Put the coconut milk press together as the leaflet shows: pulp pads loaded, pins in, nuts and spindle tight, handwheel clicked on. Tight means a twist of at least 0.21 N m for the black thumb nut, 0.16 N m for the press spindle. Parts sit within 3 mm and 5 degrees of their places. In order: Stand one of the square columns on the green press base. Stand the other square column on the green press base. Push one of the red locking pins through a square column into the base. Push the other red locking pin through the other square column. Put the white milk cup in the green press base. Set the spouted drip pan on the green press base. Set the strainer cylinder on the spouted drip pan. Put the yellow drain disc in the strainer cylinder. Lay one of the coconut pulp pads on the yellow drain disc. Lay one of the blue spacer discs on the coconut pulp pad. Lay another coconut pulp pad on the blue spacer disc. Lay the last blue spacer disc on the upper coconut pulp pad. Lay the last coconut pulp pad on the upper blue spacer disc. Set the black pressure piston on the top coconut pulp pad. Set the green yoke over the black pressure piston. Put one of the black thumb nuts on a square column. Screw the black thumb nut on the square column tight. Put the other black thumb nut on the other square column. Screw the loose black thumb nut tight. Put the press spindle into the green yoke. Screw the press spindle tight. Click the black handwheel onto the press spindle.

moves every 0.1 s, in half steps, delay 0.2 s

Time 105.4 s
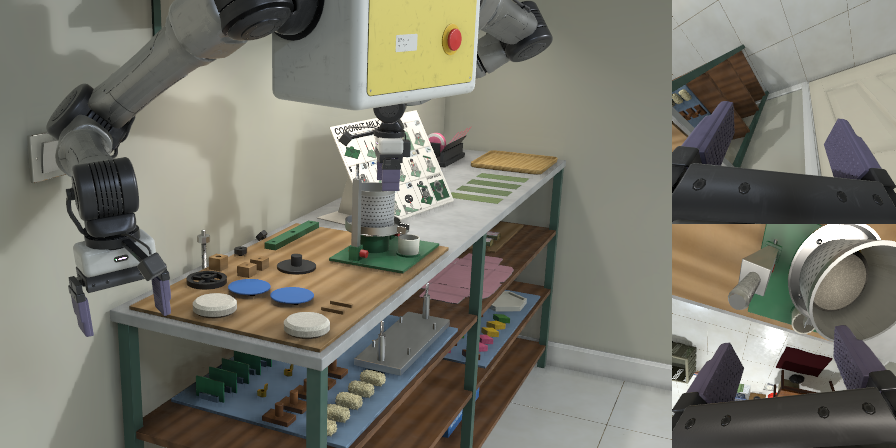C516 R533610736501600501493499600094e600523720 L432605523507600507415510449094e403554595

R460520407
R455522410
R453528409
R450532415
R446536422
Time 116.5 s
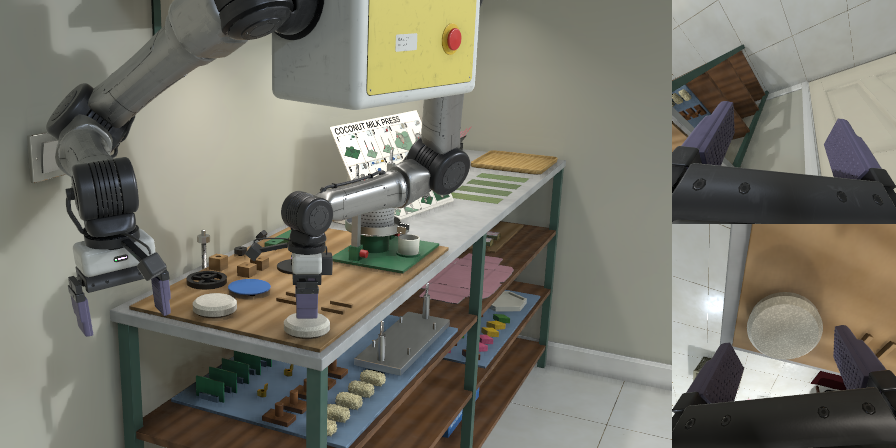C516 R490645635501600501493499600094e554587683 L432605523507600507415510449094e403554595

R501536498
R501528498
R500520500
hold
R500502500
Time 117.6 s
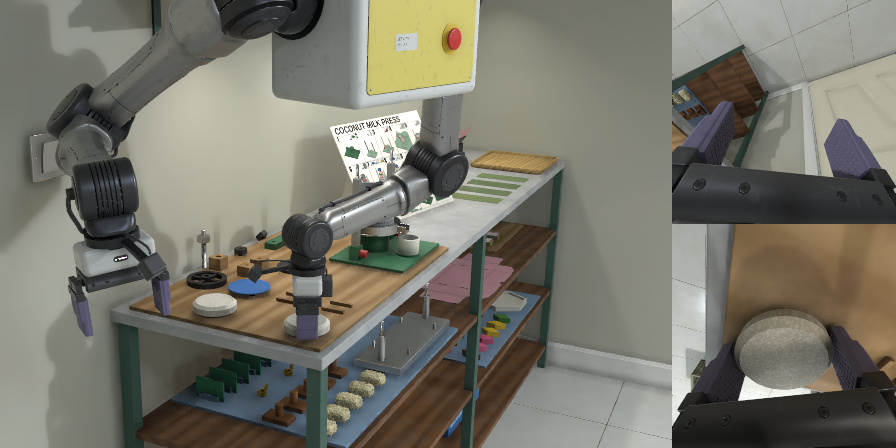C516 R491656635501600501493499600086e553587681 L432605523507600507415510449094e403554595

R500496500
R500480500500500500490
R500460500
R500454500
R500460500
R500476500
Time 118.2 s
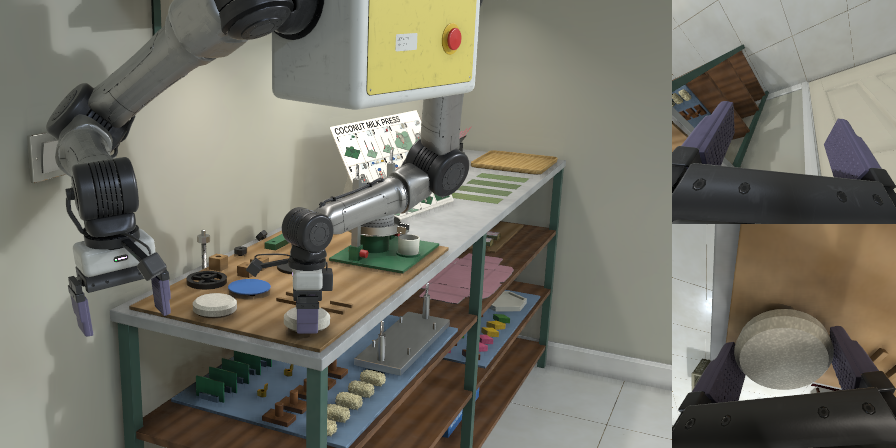C516 R491651635501600501493499600086e554587682 L432605523507600507415510449094e403554595

hold
hold
hold
R517488521
R536474544
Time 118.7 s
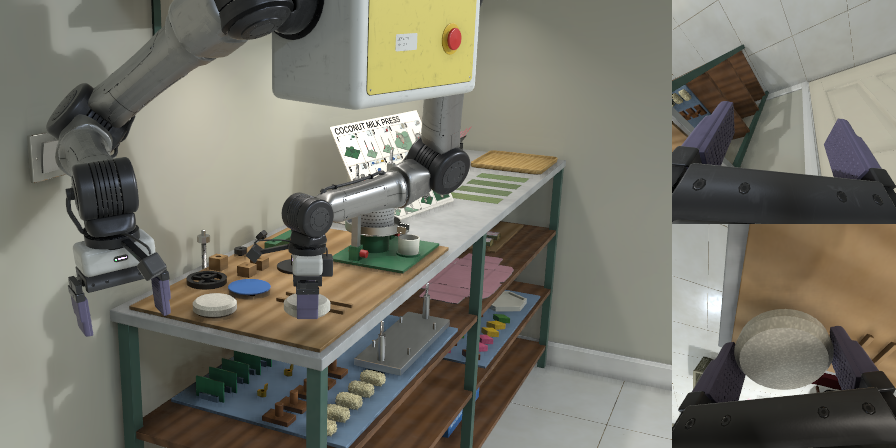C516 R491646635501600501493499600086e554586683 L432605523507600507415510449094e403554595

R549466566e551464559
R553464576e555454566
R554462580
R553464582
R553466584
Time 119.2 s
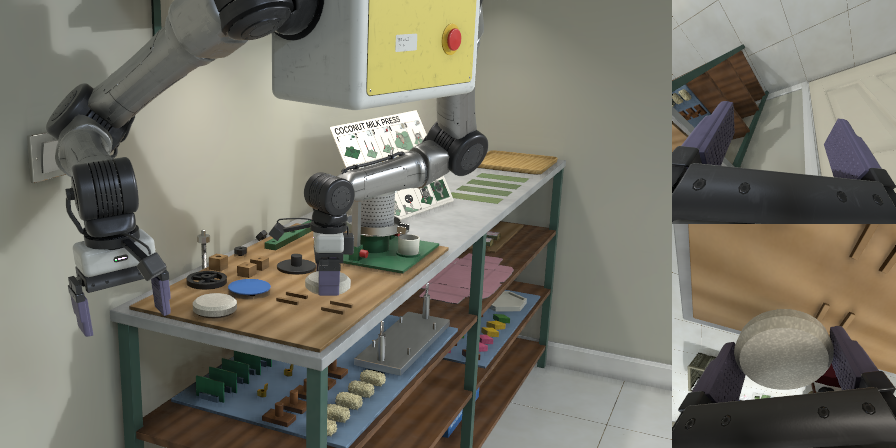C516 R502638650501600501493500600086e565579694 L432605523507600507415510449094e403554595

R550466585
R546466586
R543466588
R541468589
R541470591
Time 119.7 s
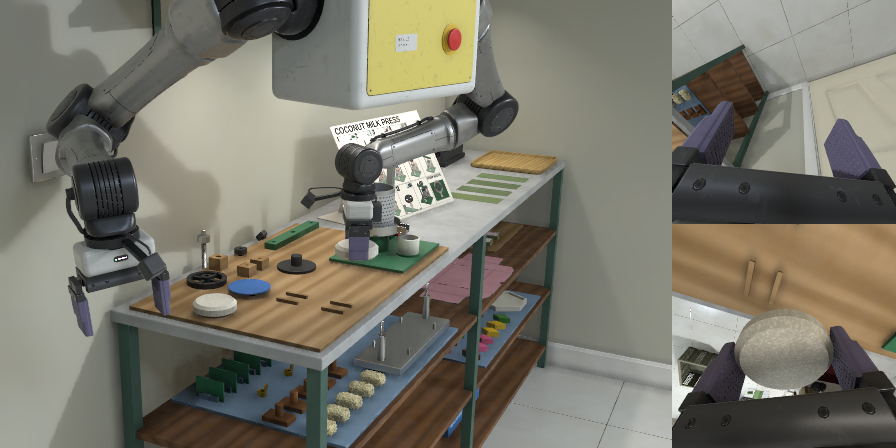C516 R516628674501600500493500600086e582561709 L432605523507599507415510449094e403554595

R540470593
R538470594
R536470594
R534472593
R529474594
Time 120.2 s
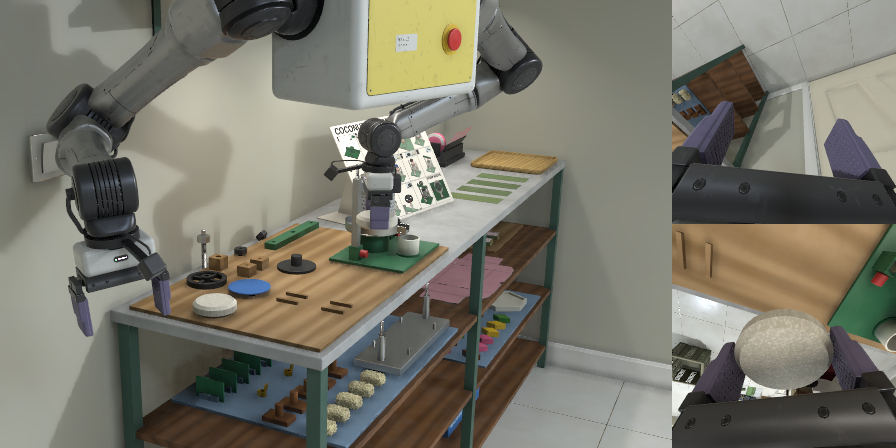C516 R527620699501600500493500600086e595539717 L432605523507599507415510449094e403554595

R524476597
R522476601
R519478602501500498500
R511480602
R501484601
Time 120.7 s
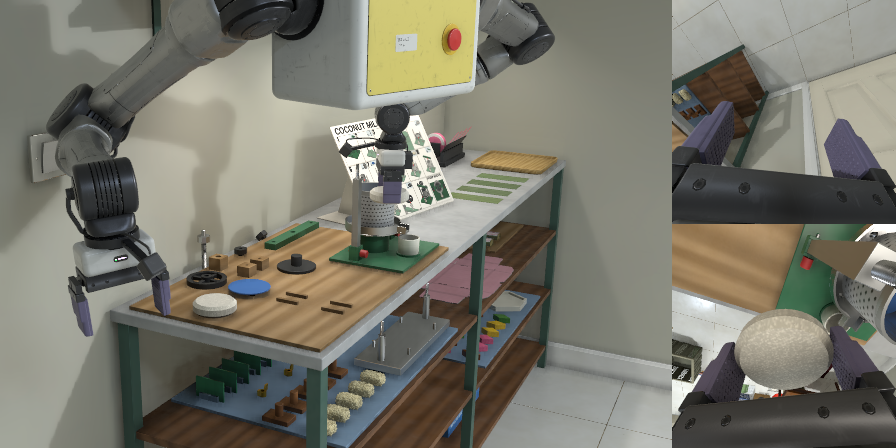C516 R534613726501600500493500600086e601524720 L432605523507600507415510449094e403554595

R484490601
R471498596e461526517
R464506575
R464512551
R478520523
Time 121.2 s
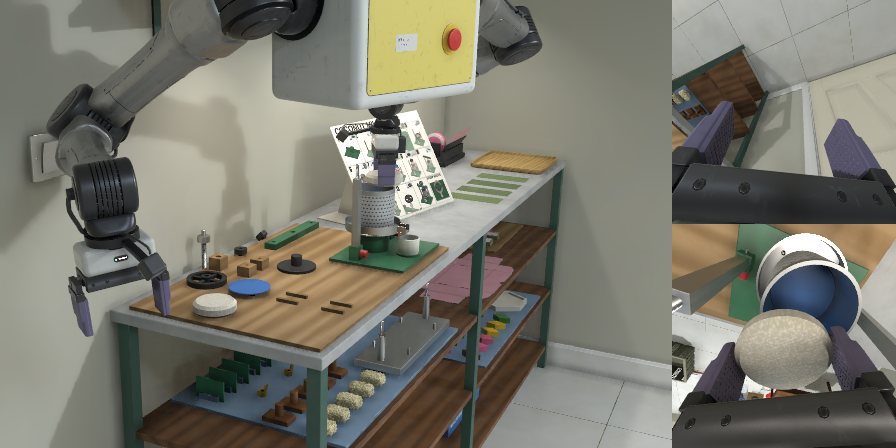C516 R531610754502600500493500600085e596525722 L432605523507600507415510449094e403554595

R492522508
R500514500
hold
R500500500
hold
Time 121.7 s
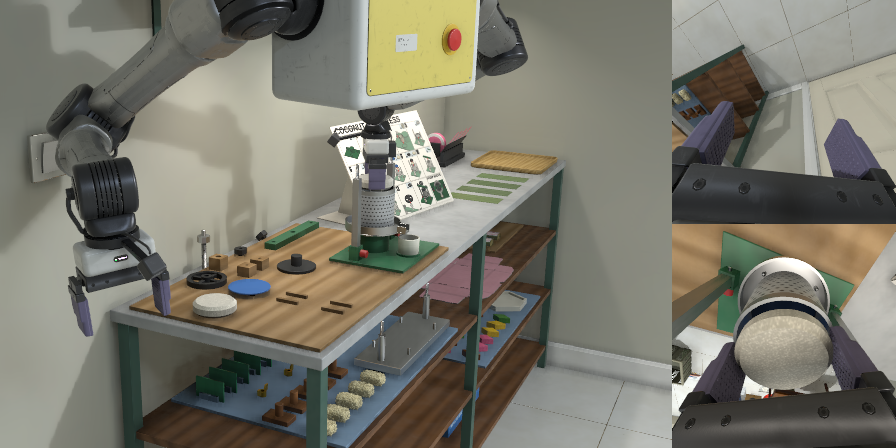C516 R527614758502600501493500600085e589531724 L432605523507600507415510449094e403554595

hold
R498504499499500502500
R498508499499500502514
R500506500
hold
hold
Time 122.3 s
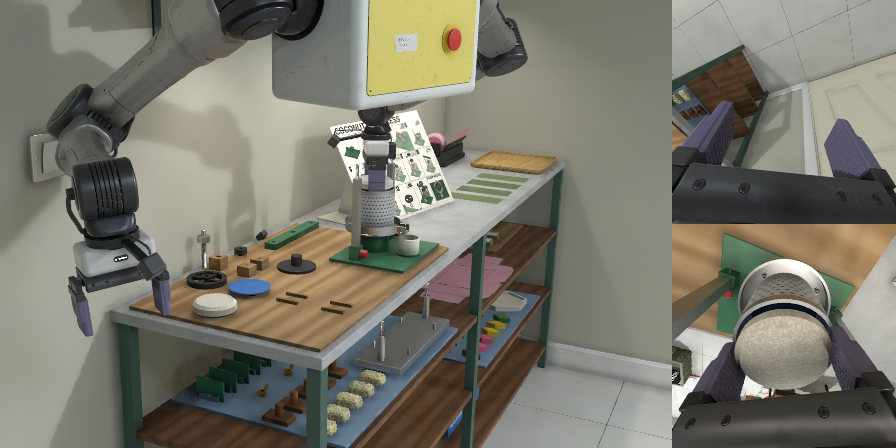C516 R527615758501600500493500600085e589532724 L432605523507600507415510449094e403554595

hold
hold
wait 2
R487478509
R471456517
R440450524
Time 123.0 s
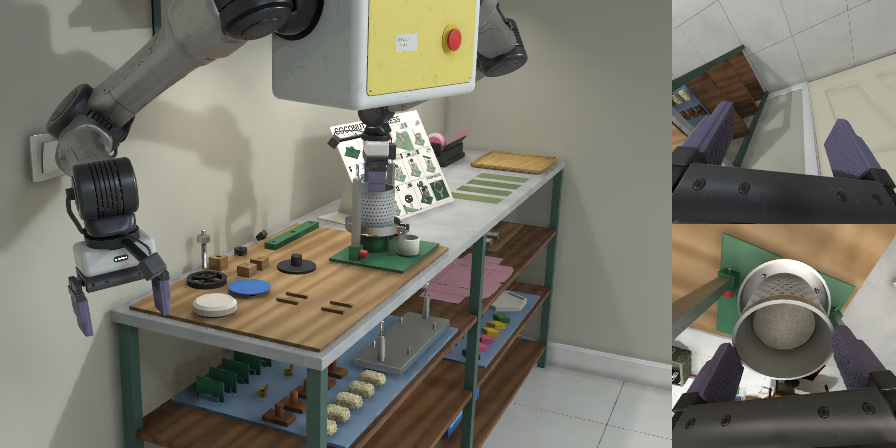C516 R527616758501600500493500600094e589532724 L432605523507600507415510449094e403554595

R416460520
R403476491
R404492463
R414510441
R426520427e452528500
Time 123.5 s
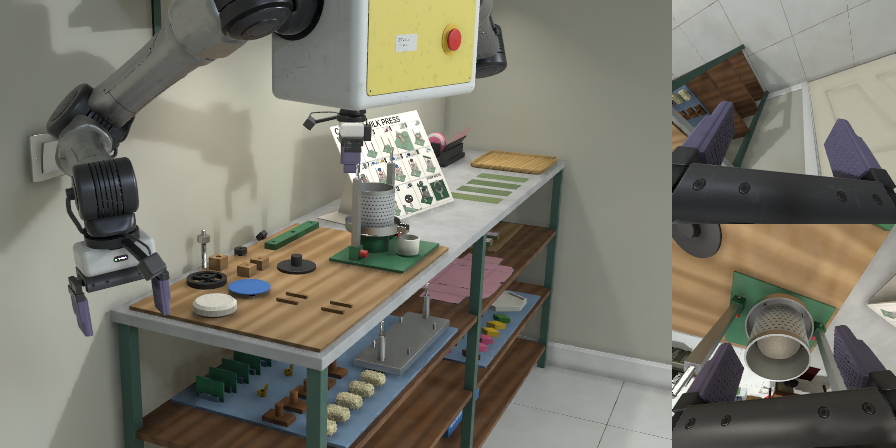C516 R509605762501600500493500600094e578534727 L432605523507600507415510449094e403554595

R437526418e460528496
R441530417e461532492
R446538412
R451542411
R457544410
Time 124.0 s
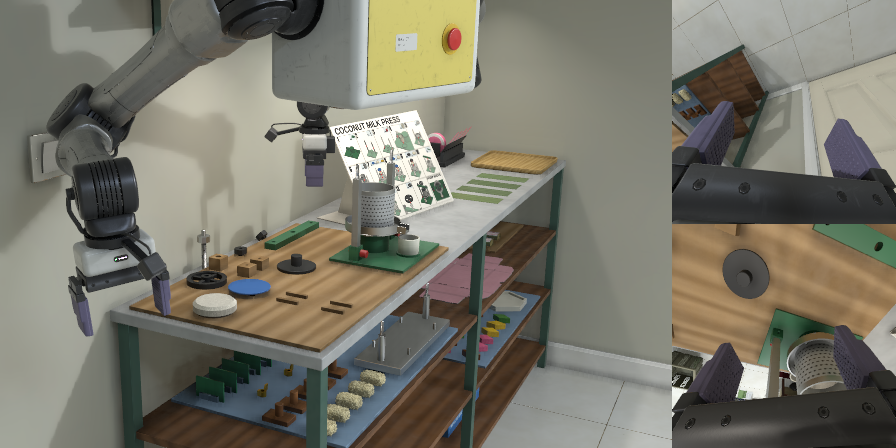C516 R489610742501600500493500600094e565543727 L432605523507600507415510449094e403554595

R458546413
R461548411
R463550412
R465552412
R466554415
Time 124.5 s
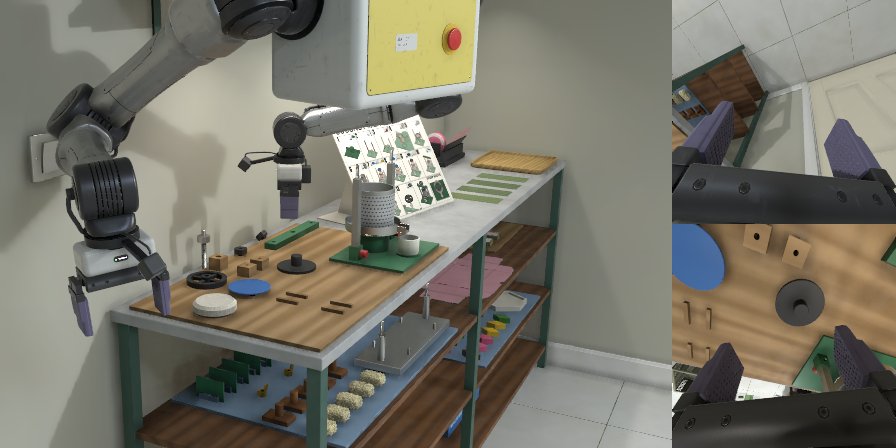C516 R477623717501600500493500600094e554555720 L432605523507600507415510449094e403554595

R470558416
R473562421500500500500
R481562439e464532462
R487552462
R496530484
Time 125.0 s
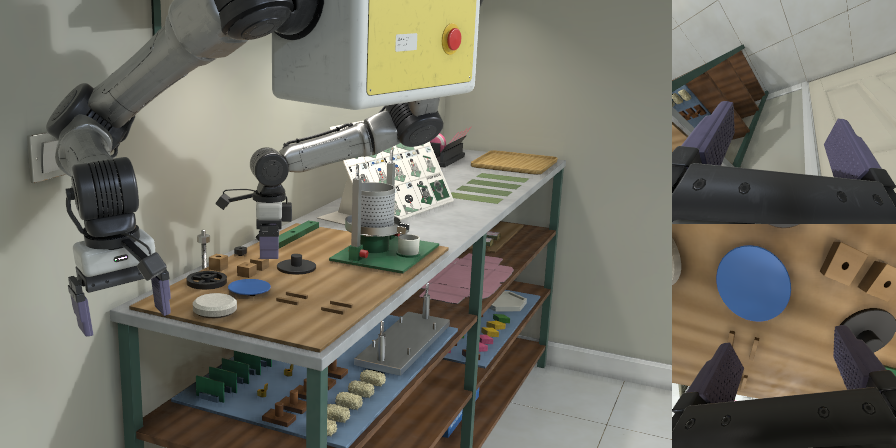C516 R468639694501600500493500600094e543568709 L432605523507600507415510449094e403554595

hold
R500500500
hold
R498502499
R500518500
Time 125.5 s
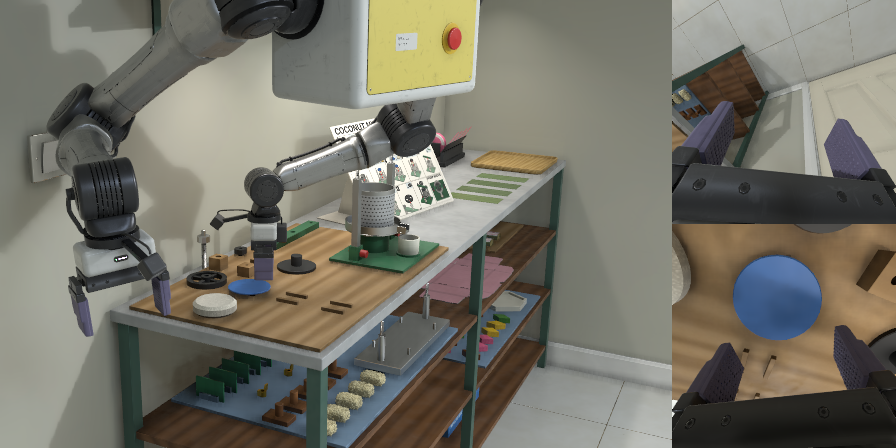C516 R466646689501600500493500600094e539571705 L432605523507600507415510449094e403554595

R500536500
R496542499
R490538499
R476524498
R468510498
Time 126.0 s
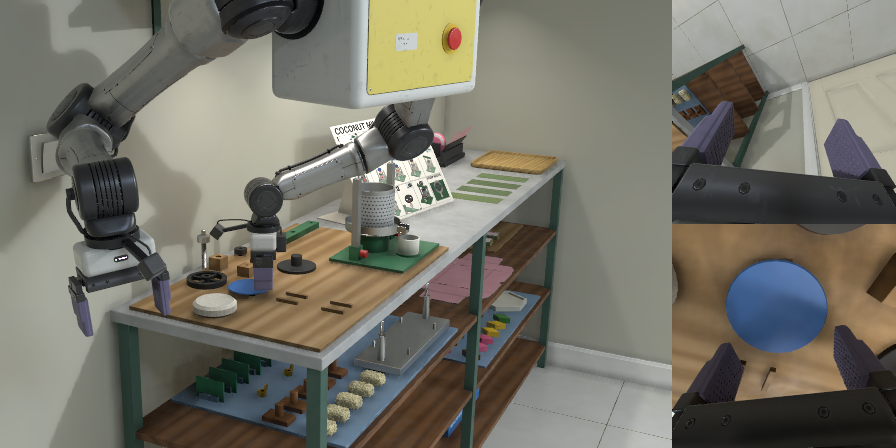C516 R466653688501600500493500600094e537573702 L433605523507600507415510449094e403554595

R468500498
R478500498
R490500499
hold
hold
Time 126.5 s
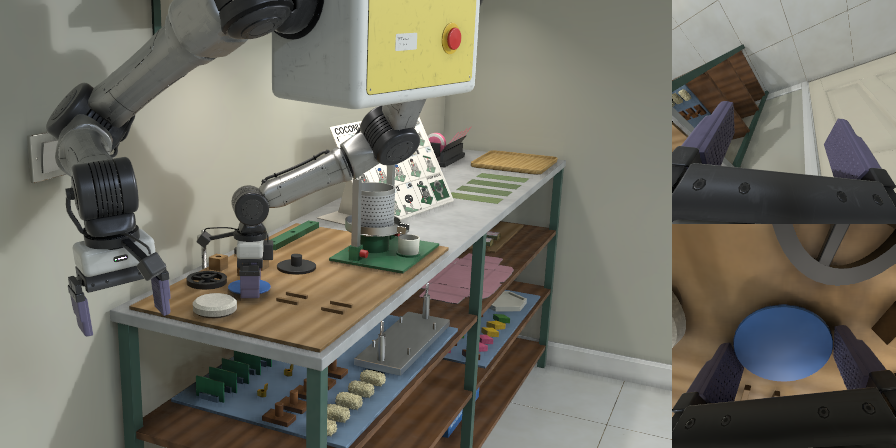C516 R459656688501600500493500600094e530575699 L432605523507600507415510449094e403554595

R500500500500500500488
hold
hold
hold
hold
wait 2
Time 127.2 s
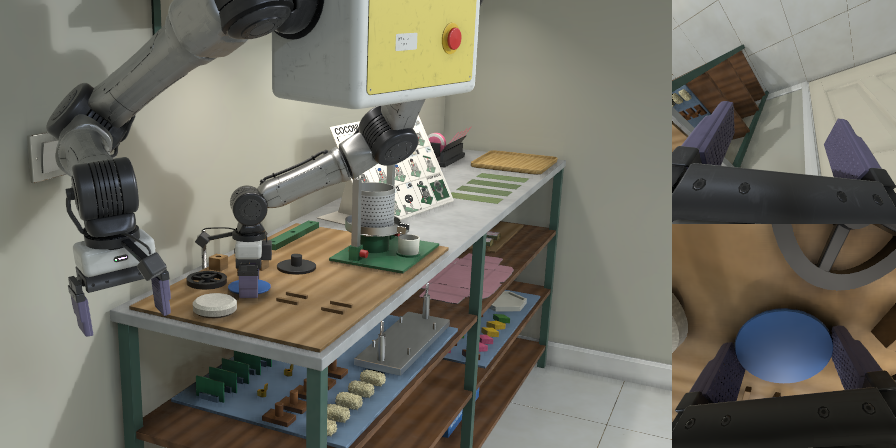C516 R458656688501600500493500600089e530575698 L432605523507600507415510449094e403554595

hold
R500490500500500500490
R500474500
R499464502
R499462502
R500472500
R498486499
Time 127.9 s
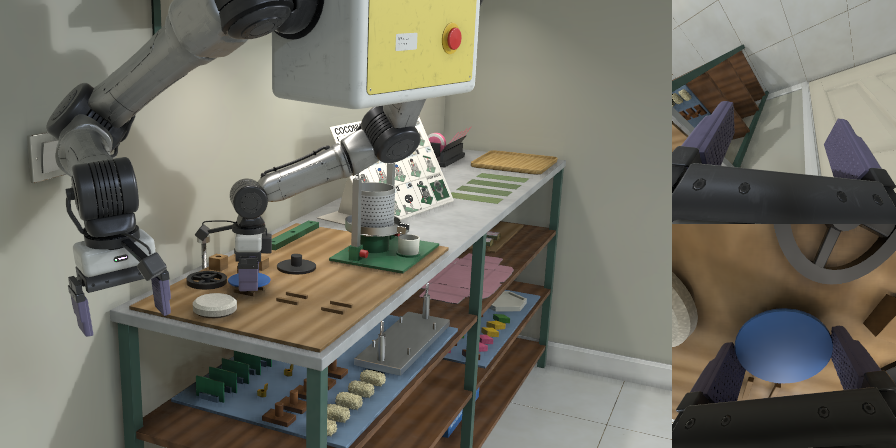C516 R458651688501600500493500600088e531573700 L432605523507600507415510449094e403554595

hold
R500500500
hold
R499488510
R495464526500498500500
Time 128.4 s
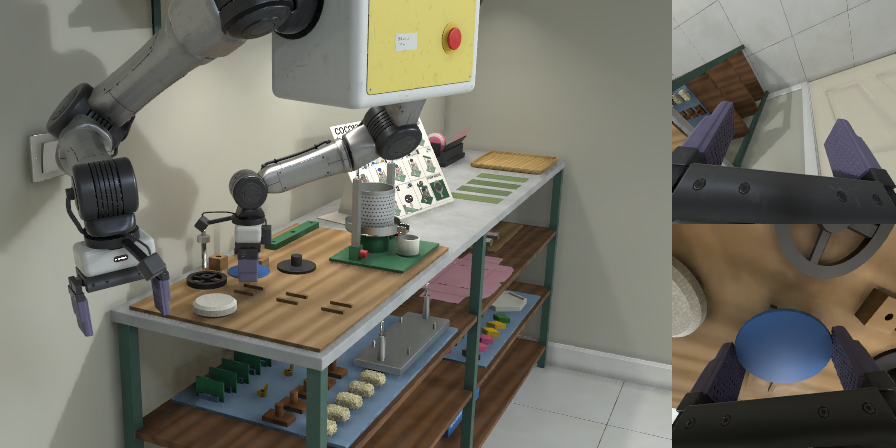C516 R458647688501600500493500600088e532572702 L432605523507600507415510449094e403554595

R498444547500496500500
R504434563500494500500
R514434574500494500500e522456551
R521438578500494500500
R531444580501494498500
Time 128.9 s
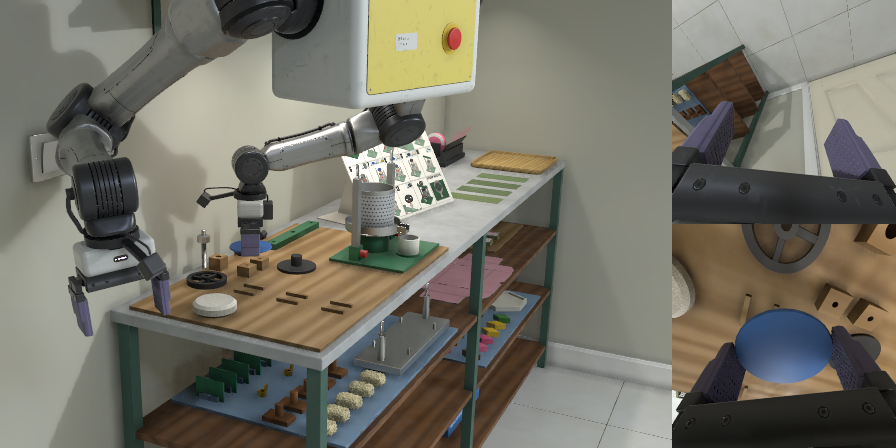C516 R459635699501600501490500599088e535567709 L432605523507600507415510449094e403554595

R539450582501494498500
R543458581500494500500
R549460581500494500500
R556466579498494499500
R558470579498492499500
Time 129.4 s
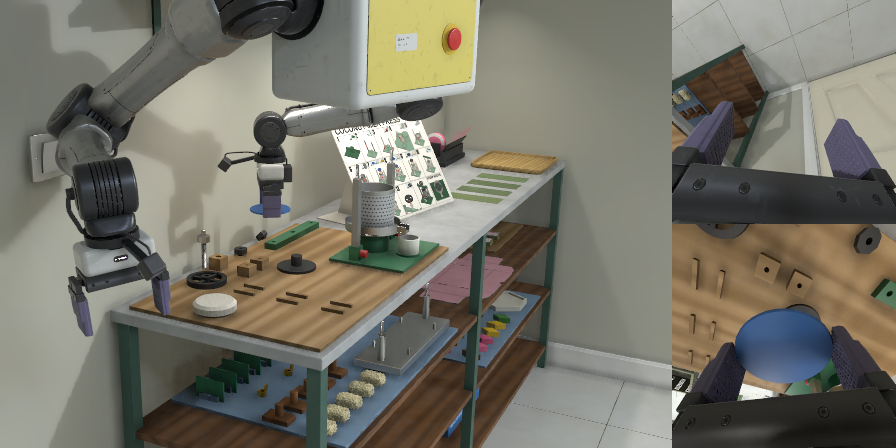C516 R468620722501600501484499599088e545555720 L432605523507600507415510449094e403554595

R561474578500494500500
R567478575502494501500
R573482570500494500500
R576484567501494498500
R579486562501494498500e554462508
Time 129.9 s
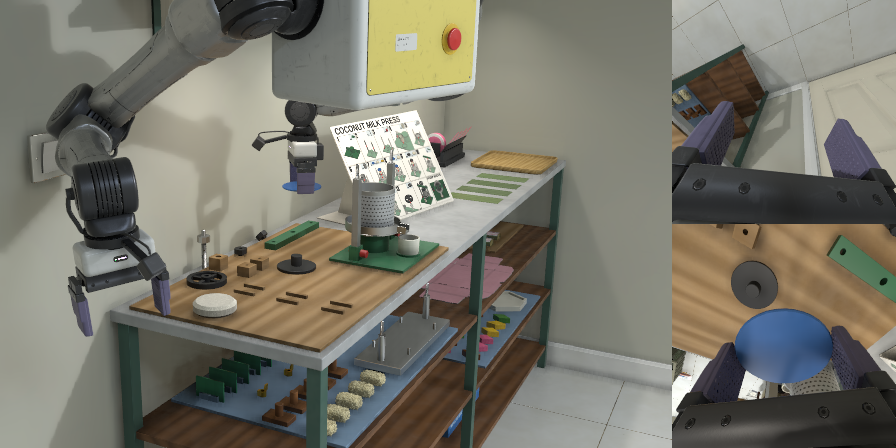C516 R486613743501600501478500597088e560546726 L432605523507600507415510449094e403554595

R585490555500494500500
R593494549500494500500
R598502536500494500500
R594506518500494500500
R589510500500494500500
